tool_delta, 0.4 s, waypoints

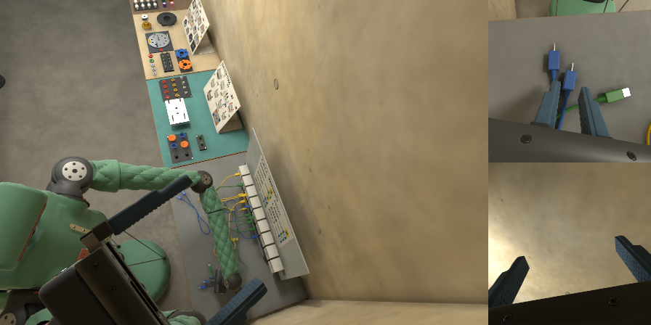R -1 253 47, 76 0 65, 60 36 -71, 110. L -20 1571 74, -50 86 2, 4 0 100, 24. Base. Camera 2463, 9 89 45, 100 -10 0

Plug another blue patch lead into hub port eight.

R500500500500499500500 L499501526500500500500 B500500500
